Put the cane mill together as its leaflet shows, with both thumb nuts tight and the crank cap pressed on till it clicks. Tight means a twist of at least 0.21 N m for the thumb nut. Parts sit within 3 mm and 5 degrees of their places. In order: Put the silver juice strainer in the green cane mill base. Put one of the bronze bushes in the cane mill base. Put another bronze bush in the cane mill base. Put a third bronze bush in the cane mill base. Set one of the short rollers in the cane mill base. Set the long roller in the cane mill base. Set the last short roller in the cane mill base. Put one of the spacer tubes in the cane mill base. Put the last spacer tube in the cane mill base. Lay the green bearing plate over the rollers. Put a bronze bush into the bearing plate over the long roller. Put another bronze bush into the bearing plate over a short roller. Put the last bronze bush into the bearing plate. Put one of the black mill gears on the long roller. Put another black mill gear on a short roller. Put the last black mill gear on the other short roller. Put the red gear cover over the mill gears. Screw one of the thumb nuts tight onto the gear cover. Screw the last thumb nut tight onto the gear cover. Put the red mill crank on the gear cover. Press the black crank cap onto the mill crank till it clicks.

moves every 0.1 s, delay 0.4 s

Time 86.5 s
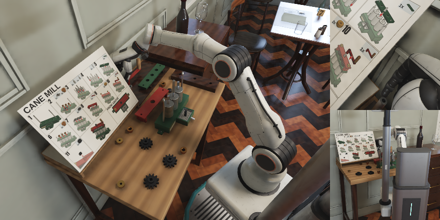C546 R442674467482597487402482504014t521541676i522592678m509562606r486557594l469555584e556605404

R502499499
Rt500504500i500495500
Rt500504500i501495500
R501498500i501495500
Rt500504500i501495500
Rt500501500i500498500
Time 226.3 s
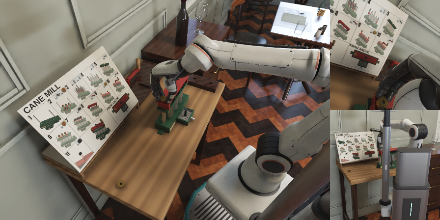C546 R499647410497600501433497574016t514548675i535583677m509588678r486560579l466560572e622583349

R497488495500497500500t506490501i499513500m500506500r500498510l503497508
R489492484500492500500t504495501i499505500l502499505
R480501472500487500500r499500506
R474512461500482500500t501501500l500500502
R472521454500478500500r500500503l500500502
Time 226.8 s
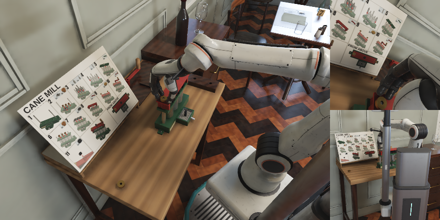C546 R500646410497600501434497575032t517540676i535592678m509595678r486558583l468558575e622583349

R473526451499476500500r500500502l500500502
R474528451498476501500l501499502
R474529452498476501500
R474530452498476501500
R474530452498476502500l501499501
